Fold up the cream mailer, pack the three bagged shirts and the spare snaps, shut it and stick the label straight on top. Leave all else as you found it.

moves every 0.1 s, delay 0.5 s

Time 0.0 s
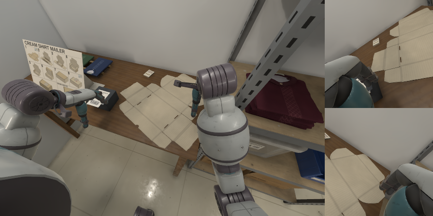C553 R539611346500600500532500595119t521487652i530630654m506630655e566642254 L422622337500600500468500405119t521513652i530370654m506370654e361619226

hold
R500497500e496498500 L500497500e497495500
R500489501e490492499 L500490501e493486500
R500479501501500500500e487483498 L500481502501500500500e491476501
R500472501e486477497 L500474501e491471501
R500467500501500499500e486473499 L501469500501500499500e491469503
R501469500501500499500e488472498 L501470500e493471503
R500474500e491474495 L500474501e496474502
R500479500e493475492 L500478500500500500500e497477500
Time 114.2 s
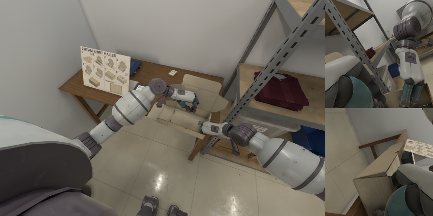C553 R572678349519579559403505525003t523551651i529576653m506573653e651600226 L551650361538592496408538510000t522448653i530432655m506436655e417638303

Rt499515494 L514509499m500508496
Rt499516494i500489496 Lt504473487i500519491m500507496
Rt499515494 Lt504474488i501519492
Rt499516493 Lt504475489i499518493
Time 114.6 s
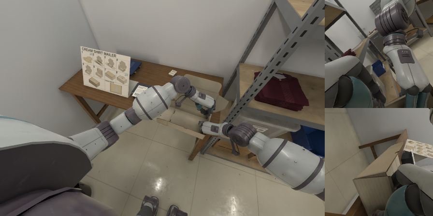C553 R571678349519579559403505525003t523551651i529576653m506573653e651600226 L568657359526596502408524530000t521444652i530433654m506439653e436635315

Rt500520492i500487496m501492497
Rt500523490i500485495m501491496 L501500500t503479491i498515493m501505497
R500500499t500525489i500484494 L501500499t503484493i500513494m501503498
Rt500521491i500486495m500492496 Lt503483493m501504498
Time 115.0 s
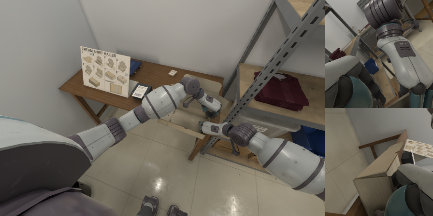C553 R572678349519579559403505525004t523551652i529576653m506573653e651600226 L572659359523597504408521534000t521444652i532434654m505439653e440634317

R500500499t500524490i500484495m500491496 Lt504476489i499518492m501506497
Rt500524489i500484494 Lt505473487i500521491m501508496
hold
L500500500t504474488i498519492m500507496
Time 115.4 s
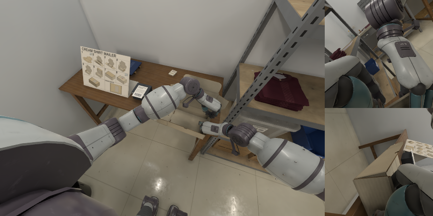C553 R572678349519579559403505525003t523551651i529576653m506573654e651600226 L572659358524597504408521534000t521444652i529432654m506438653e440634317

Lt503477489i495515493
Lt503480491i496515494m500506497
Li499516493m501505497
Lt504481492i498515494
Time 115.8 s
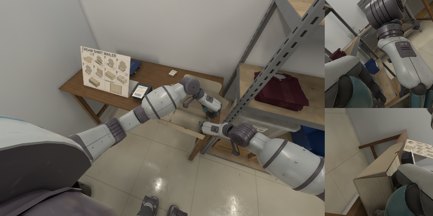C553 R572678349519579559403505525003t523551651i529576653m505573653e651600226 L572659358524597504408521534000t522442651i535435654m506439653e440634317

L500501500t504482492i498514494
L498505499500503500500t504480491i498515493
L496511498500506500500i498516493
L496513499500505500500t504479490i499517492m501506497
L498512500t505477489i499518492
L500509500
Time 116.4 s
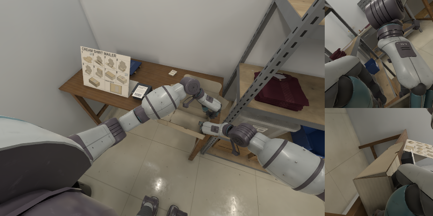C553 R572678349519579559403505525003t523551651i529576653m505573653e651600226 L572659358524597504408521534000t520443651i531433655m506439653e440634317

Rt499524490 L499511499t504476489m501508496
L499513500t504481492i499515494m500506497
Rt499519492i500487496m501492497 L500515501t503485494i499512495m500505498
Rt500507497i500495498m500497498 L500516501t503490497i499509497m500503499
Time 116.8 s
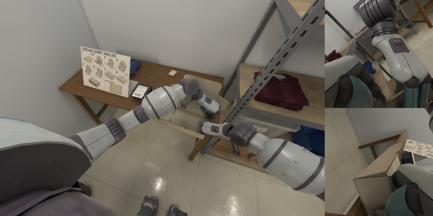C553 R572678349519579559403505525003t523551651i529576653m505573654e651600226 L571663358524597503410521539000t520442651i531433654m506438653e440634317

Rt501500500i500501500m500501500 Lt502494498i499506498m501501500
Rt500500499 Lt502498499i499503499m501500500
Rt500500499i500501500m500501500 Lt502498499
Ri500501500m500501500
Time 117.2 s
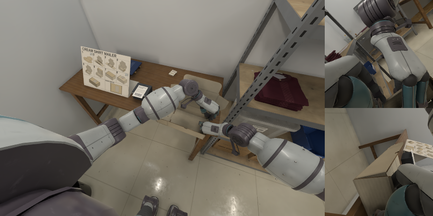C553 R572678350519579559403505525003t522551652i529576653m505573654e651600226 L571663358525597502411522539000t520442651i531433654m506439653e440635317

Rt501499500i500502500m500502500
Rm500502500
L500515501502500502500
Ri500499500m500500499
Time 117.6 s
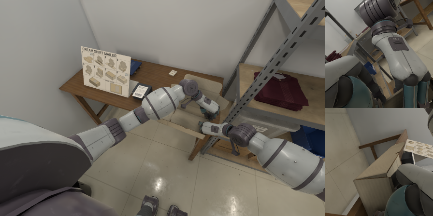C553 R572678349519579559403505525008t522548652i529578654m505574654e651600226 L571663358526597501411523539000t521444652i530432654m506438654e441635317

Rm500499500
Ri500498500
Ri500498500
Ri500497500
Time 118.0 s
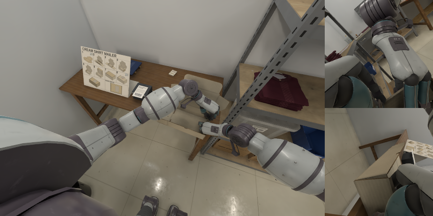C553 R572678349519579559403505525010t523547652i529580654m505576654e651600226 L571663358526597501411523539000t521444652i530432654m506438654e440635317

hold
Ri500497499
Li500504499
R502500502
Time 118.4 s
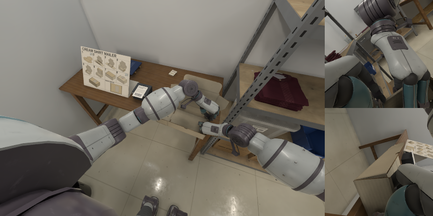C553 R572678349519579559403505525010t523547652i529579654m505576654e651600226 L571664358525597502411523539000t521444652i530432654m506438654e440635317

R502501503
hold
Ri500497499
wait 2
L498505502499501503500
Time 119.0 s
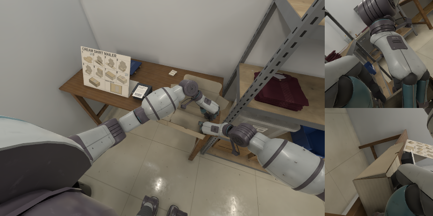C553 R572678349519578559403505525009t523547652i529577654m505575654e651600226 L571664358525597502411523539000t521444652i530432654m506438654e440635317

L497498503498501503500
L498497503
L498498502500500501500t501496499i499506498
L498504500t501497500
L499509499
L499513499t501497499i500505498
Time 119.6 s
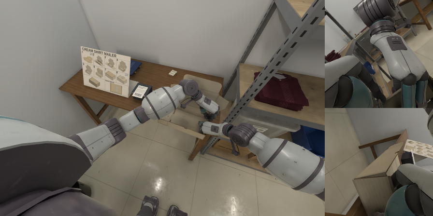C553 R572678349519579559403505525009t523547652i529577653m505575654e651600226 L570663358524597500411522539000t521444652i530431655m506438654e440634317

R500502499i500499500m500501500 L500516499
R502502499t499492500i500505500m500505500 L500516499t501500499i500504499m500499500
R503501499t499488501i500507501 Lt501497499i500505499m500500499
Rt499489501i500508501m500504501 Lt501495498i500506498m500501499
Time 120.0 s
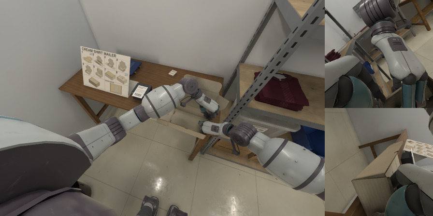C553 R572677350520578559403505525009t523547652i529576653m505575654e651600226 L570663359524597500411522539000t521444653i530431655m506438654e441634318

R502500501i500504501m500502501 Lt501494498
Ri500501501 Lt501493498i499507498
Ri500499500 Lt501492497
Ri500498500 Lt502491497i499508497m500502499
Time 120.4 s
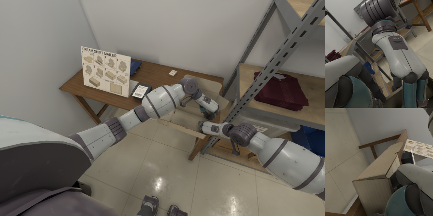C553 R573678349519579559403505525022t522538652i529581654m505580654e651600226 L571663359524597499411523539000t521445652i530432655m506438653e441634318

Ri500498500 Li500508497
Lt502490496i500509497
L499514499t502489496i500510497m500503499
L500506499t502488495i500510496
R500500502t500498500i500502500m500503500 L499496499i500511496
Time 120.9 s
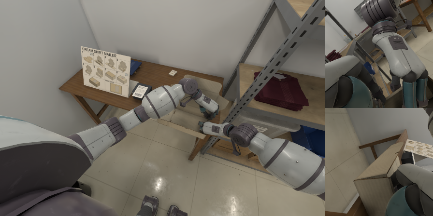C553 R573678349519579559403505525027t521534653i529583655m505581655e652599226 L571663359524597499411523539000t521444652i529432654m506438653e441634318

R496498504t500495500i500505500m500506500 L492484498i500511496e495498501
R491495505 L485474497t502486494i499512495m501503498e488496502
R491496502 L487481497t502485494m501504498
R495501499 L493495498t503484494i498513495
Lt503483493i499514494
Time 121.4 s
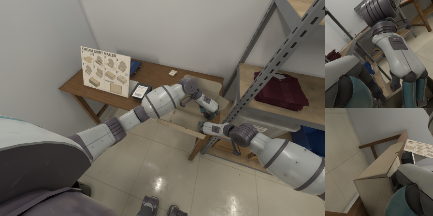C553 R572678349519579559403505525028t521534653i529582655m505582655e651599225 L570663358523597499410522539000t521443652i530432655m506438653e440634317

Lm500505497
hold
L500502499t503482492i498515494
R499502498 Lt503480491i498516493
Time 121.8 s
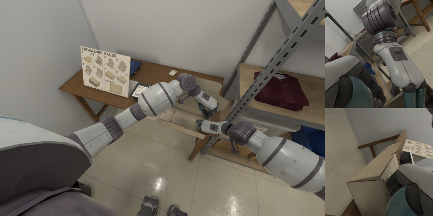C553 R570676350519578559403505525037t521530653i529587655m505587655e651601227 L566655358523597500410521539000t521443652i530432654m506438653e437633318

R498503497 L499503498t503479491m501505497
Li499517493m501506497
Lt504478490i499518493
hold
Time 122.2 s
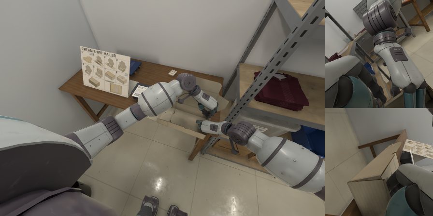C553 R570676350519578559403505525037t521530653i529587655m505587655e650601227 L566655358523597500410521539000t521443651i530432654m506439653e437633318

Lt503480491i499517493
Lt503481492i498516493m500505497
hold
Lt503480491i498516493
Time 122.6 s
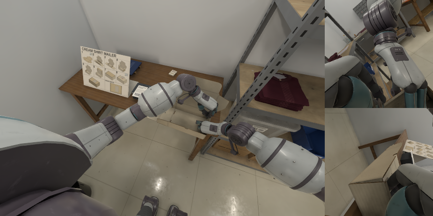C553 R570677350519578559403505525037t521530653i529587655m505587655e650601227 L566656357523597500410521539000t521442651i531432655m506439653e436633318

Lt504480491
hold
Lm501505497
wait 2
Lt504479490i499518492m501506497
hold
Lt504478490
Lt505476488i500519491m501507496
hold
Lt505474488i500521491
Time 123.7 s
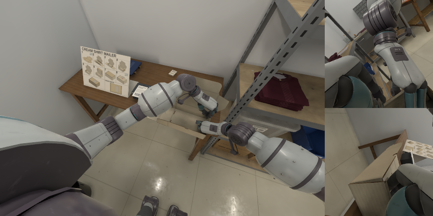C553 R570677350519579559403505525037t521530653i529587655m505587655e650601227 L566656357523597500410521539000t520443651i529432655m506439653e437633318

L497499500499499500500t504477489i499518492m500505497
L484495499496495498500t501509503i499489500m498476503
R499496497499501500500 L472490499492491497500t499564502i499449499m498436499
R496481490498503502500 L466489498489487496500t501597485i503415481m498407480
R491465484497505504500 L468488499488485495500t498581480i499427477m501433478
R484460487496506505500 L470491499488485495500t499543480
R476466496496506505500 L471492499487485495500t500517486i497487489m502489491
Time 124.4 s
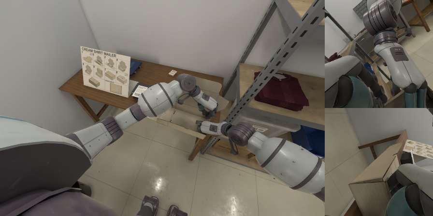C553 R570677350519579559403505525037t521530653i529587655m505587655e650601227 L565655357523597499410521538000t521441651i532432654m506438653e434633317

R470481513496506505500 L471494500487485495500
R469497526496506505500t500498501i500502500m500502500 L470495502487485495500
R477517531495506505500t500494501i500505500m500505500 L469497504487485495500t501501499m500499500
R488530530496506504500t500491500i500508500m500508500 L469498505487485495500
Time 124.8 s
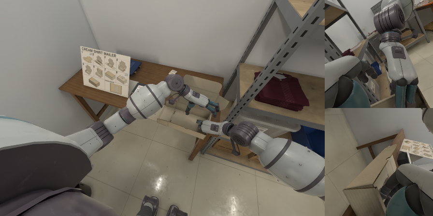C553 R567666345519582555405502531037t521529653i529587655m505587655e652599224 L551650356531594489406533514119t519536639i531345635m505345636e421636309

R500539526496506504500t500490500i500510500m500510500 L470500503488485495500
R506540520497505504500t500489500i500511500m500511500 L470502503488485495500e479506466
R506534512499503503500t500492500i500508500 L470504505488485495500
R502527504 L471505507488485495500
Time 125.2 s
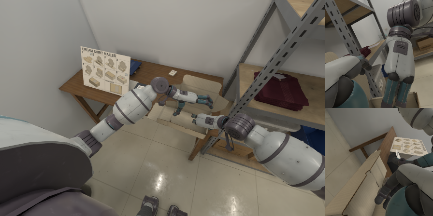C553 R555663352517586548408497539042t521527654i529589655m505589655e645607233 L539647356541589480409539487119t521544630i530341630m506340631e409639298

R499520500 L470506508488485495500
R499515499 L470506507487485495500
Rt503500500 L470507508487485495500
Rt505501500 L472506510488485495500
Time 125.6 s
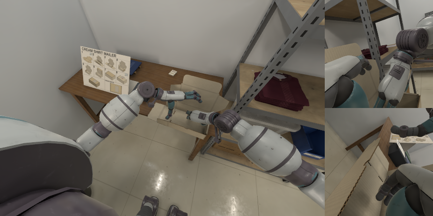C553 R556679361516589542411495545067t521515654i529602655m505602655e638614239 L527647358553581475418541461119t522544630i530341630m506340632e400641285

R502513500t507501501i503502500 L473505510488485495500
Rt508501501 L473504509488485495500
L473506510488485495500
Rt509501501i503502501 L474509511488485495500
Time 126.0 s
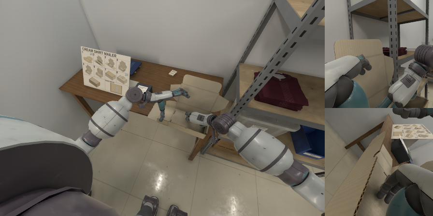C553 R555682362516589543411494545070t517512653i528602654m505603655e637616240 L515649361564572474432538438119t522544630i530341630m506340632e394641274

Rt510501501i504503501 L478514513488485495500
Rt511502501 L483519514488485495500e508507478
Rt511502501 L491523514488485495500e515510480
Rt512502501i504503501 L499527514488485496500e520512483
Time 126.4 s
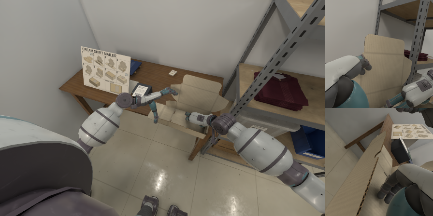C553 R555682362517589543411494546071t517512653i528602654m505603655e637616239 L505650364573564476447531421119t522544630i530341630m506340632e390641263

L506530515489486496500
Rt512502501i504504500 L509535516491489497500
Rt513502501 L512541517496493499500
L512543516499497500500
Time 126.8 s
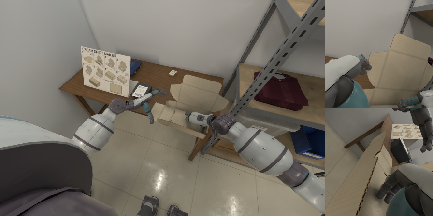C553 R555682362516589543411494545070t518512653i529602655m505603655e637616239 L497656369582554482468519407119t522544630i530341630m506340632e392644254

Rt513501500 L509529510
L504511506
Rt513502500
Rt514502500i502504500 Lt499500499
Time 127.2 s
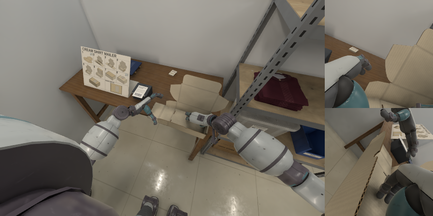C553 R555681362517588544411494545070t519513653i530603655m505603655e637616239 L498669375588547490485506401119t522544630i530341630m506340632e402648251

hold
hold
L501499503t501501500
Rt515502501i502504501 L501498504
